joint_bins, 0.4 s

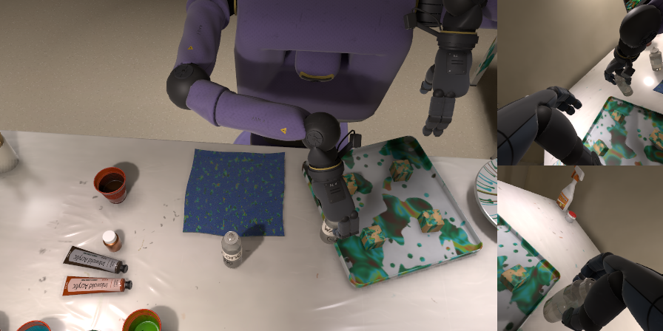R joints 102 9 -81 79 60 -72 48, 635 37 156, -1 0 -100, 91 41 -1, 35, tips 17 11 106, 26 61 107, 7 61 107. L joints 133 50 -81 125 88 -96 75, 471 189 321, 0 0 -100, -100 0 0, 83, tips 17 11 104, 26 -92 107, 7 -92 107. Torso joints 194. Camera 1052 -110 949, -56 -4 -83, -7 100 0

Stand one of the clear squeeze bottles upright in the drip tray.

132 75 117 40 159 165 70 62 128 128 128 128 128 128 128 128 128 128 128 128 128 128 128 128 255 128 128 128 128 128 128 128 128 128 128
